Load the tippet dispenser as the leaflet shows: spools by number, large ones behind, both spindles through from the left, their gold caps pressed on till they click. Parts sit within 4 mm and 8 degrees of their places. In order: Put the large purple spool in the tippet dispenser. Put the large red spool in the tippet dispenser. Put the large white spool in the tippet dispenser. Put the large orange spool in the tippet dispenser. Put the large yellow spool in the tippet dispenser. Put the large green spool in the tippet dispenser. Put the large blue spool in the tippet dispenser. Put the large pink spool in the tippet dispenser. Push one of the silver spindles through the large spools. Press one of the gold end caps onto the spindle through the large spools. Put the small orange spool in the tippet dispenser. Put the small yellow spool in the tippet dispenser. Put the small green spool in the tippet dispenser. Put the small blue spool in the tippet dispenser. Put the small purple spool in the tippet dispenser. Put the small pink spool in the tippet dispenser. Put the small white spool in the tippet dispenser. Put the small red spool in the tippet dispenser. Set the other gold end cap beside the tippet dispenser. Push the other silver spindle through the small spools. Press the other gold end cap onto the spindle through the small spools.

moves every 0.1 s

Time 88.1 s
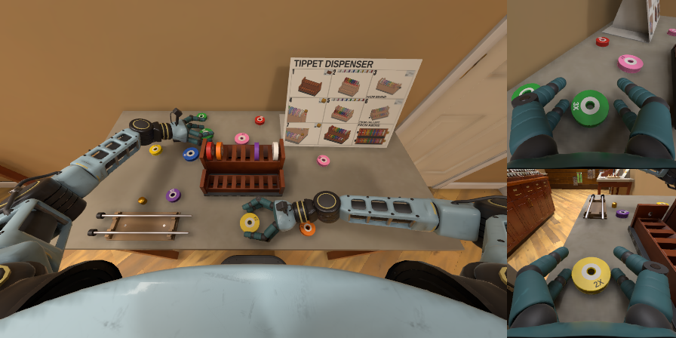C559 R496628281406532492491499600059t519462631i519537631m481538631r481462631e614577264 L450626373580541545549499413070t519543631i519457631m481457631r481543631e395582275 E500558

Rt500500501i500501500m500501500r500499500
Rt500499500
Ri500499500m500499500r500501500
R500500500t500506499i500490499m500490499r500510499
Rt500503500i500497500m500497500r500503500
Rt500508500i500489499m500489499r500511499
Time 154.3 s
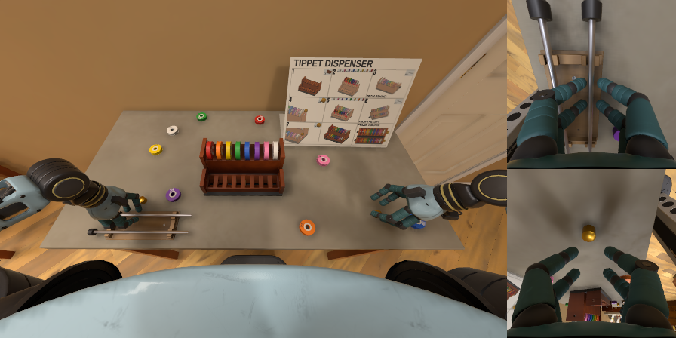C559 R593621289461591515466500406035t519474631i519525631m481526631r481474631e619561205 L405628287501600500499500600011t519514630i519487630m481487630r481514630e373548223 E500558

Lt500497501i500502501m500503501r500498501
Lt500496501i500504501m500504501r500497501
Lt500495500m500499500r500496500
Lt500495500i500499500m500499500r500496500
L500501500t500499499i500499499r500495500
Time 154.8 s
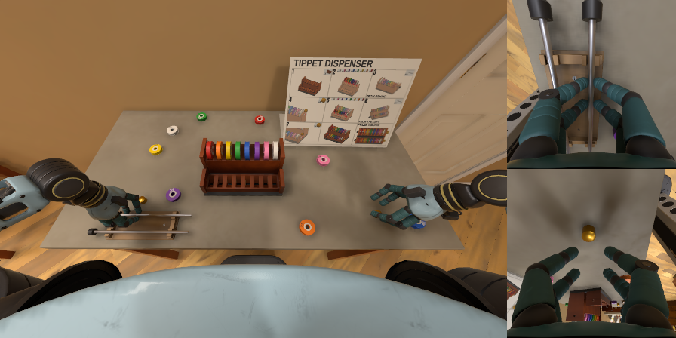C559 R593621289460591515466500406035t519474631i519525631m481526631r481474631e619561205 L405628287501600500499500600005t519510632i519488632m481487631r481510631e373547223 E500558

hold
Lt500496498i500506498m500506498r500496498
L500500499t500485493i500522489m500522489r500481489
Lt500476486i500535478m500535477r500468477
Lt500473483i500539471m500539471r500463471
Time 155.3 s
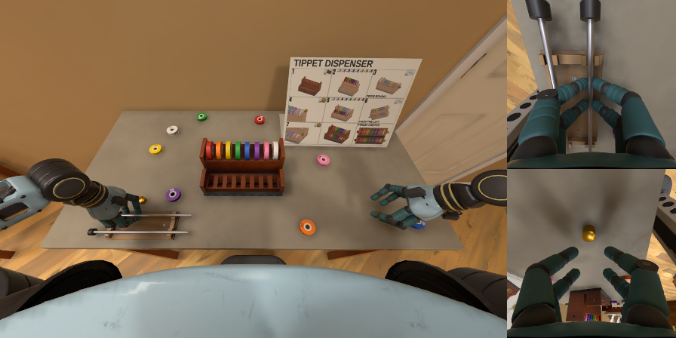C559 R593621289461591515466500406035t519474631i519525631m481526631r481474631e619561205 L405628287501600500499500600001t519507630i519489630m481489631r481507630e373547223 E500558

Li500539471
hold
L500499499
L500497499
L500495499
L500492500
L500491500
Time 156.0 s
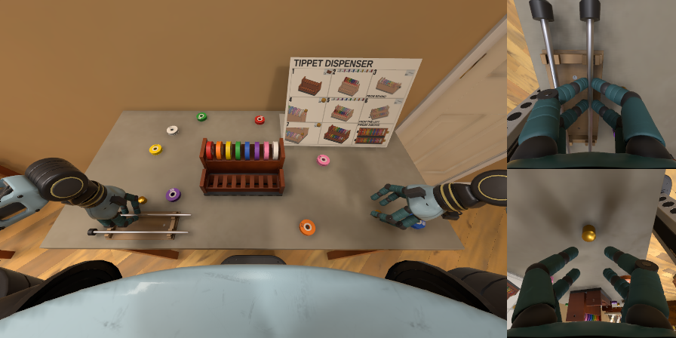C559 R593621289461591515466500406035t519474631i519525631m481526631r481474631e619561205 L405627287501600500499500600001t519506630i519489630m481490630r481507630e373547222 E500558

L500489500
L500490499
L500492499
hold
hold
